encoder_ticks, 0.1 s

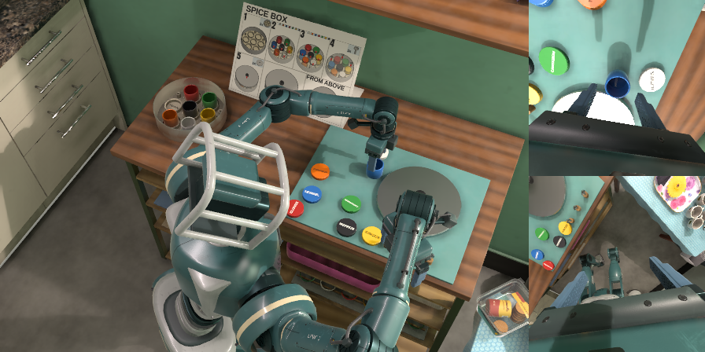R joints -15 139 44 107 140 -92 44, 351 -225 1132, 0 0 -100, 0 -100 0, 110. L joints 87 29 -83 69 -94 94 -16, 573 183 886, 0 0 -100, 82 57 0, 68. Torso joints 309. Base. Camera -147 -690 2348, 22 54 -81, 90 -43 -4
1879,3625,2549,3267,3644,1002,2548,110,3042,2372,1098,2829,979,3121,1870,68,309,0,0,2048

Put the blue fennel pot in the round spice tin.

1879,3625,2549,3267,3644,1002,2549,110,3038,2376,1097,2835,977,3114,1872,68,309,0,0,2048
